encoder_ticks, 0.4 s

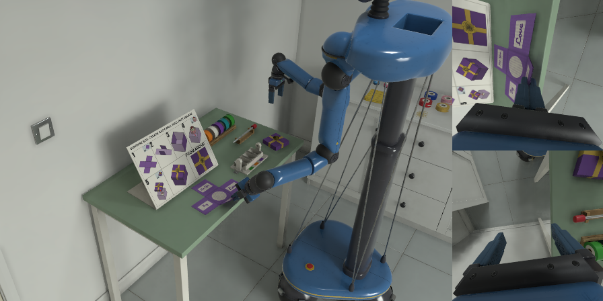R joints 7 24 85 0 -110 -7, 571 -276 142, 0 0 -100, 0 100 0, 94. L joints 65 -8 101 40 -81 14, 354 468 54, 65 -10 -75, -74 11 -66, 5. Torso joints 743. Base. Camera -446 1758 1356, 45 -68 -57, -83 -56 1
2128,2326,3019,2048,798,1968,94,2785,1952,3201,2499,1124,2213,5,743,0,0,2048

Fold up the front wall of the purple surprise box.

2128,2327,3019,2048,798,1968,94,2675,1990,3243,2328,1058,2365,0,743,0,0,2048
